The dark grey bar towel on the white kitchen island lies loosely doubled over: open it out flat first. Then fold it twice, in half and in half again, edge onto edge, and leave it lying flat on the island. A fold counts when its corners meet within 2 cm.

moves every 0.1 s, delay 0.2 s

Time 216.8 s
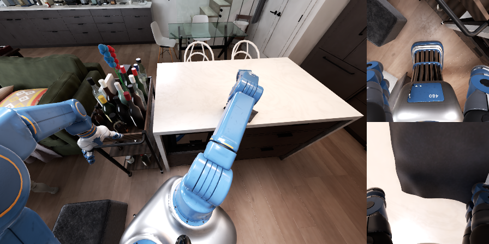C552 R598653419517597515426522437115t500428616i515570618m484570618e561576343 L416622310500600500563500577115t500572616i515429617m485429617e448530250

R497507497
R497507498
R498507498
R498507498
R499506498
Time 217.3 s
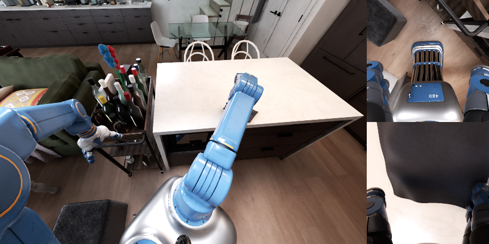C552 R597658418517597515426522437115t500428616i515570618m484570618e561576343 L416622310500600500563500577115t500572616i515429617m485429617e448530250

R499504499
hold
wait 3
R500501500
hold
R501501500
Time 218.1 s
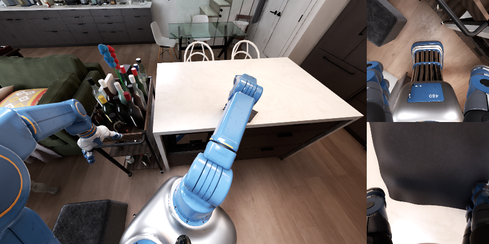C552 R596660417517597514426522437115t500428616i515570618m484570618e561576343 L416622310500600500563500577115t500572616i515429617m485429617e448530250

R501501500
R501502500
R500502500
hold
hold
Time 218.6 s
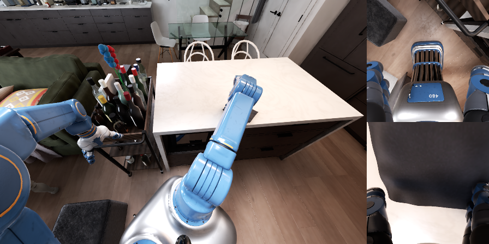C552 R596661417517597515426522437115t500428616i515570618m484570618e561577343 L416622310500600500563500577115t500572616i515429617m485429617e448530250

hold
Rm501500500
hold
R500495500
R501488500
R501477498
